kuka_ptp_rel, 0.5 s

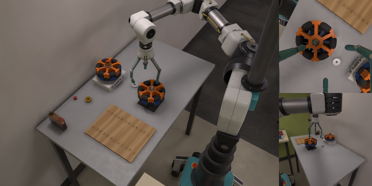R joints 105 46 -97 107 -82 89 -113, 474 -133 953, -1 0 -100, 99 -11 -1, 123, tips 0 -68 200, 58 34 199, -59 34 199. Torso joints 306. Base. Camera 102 744 1931, 27 -59 -76, -91 -42 0

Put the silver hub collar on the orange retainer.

PTP_REL {A1 -7.24, A2 -0.66, A3 -3.16, A4 -10.83, A5 -5.67, A6 -7.09, A7 -18.13}
GRIP(78.4)
SET_thumb({thumb_x 0.0, thumb_y 20.6, thumb_z 0.0})
SET_index({index_x -18.0, index_y -10.5, index_z -0.1})
SET_middle({middle_x 17.2, middle_y -9.9, middle_z -0.1})
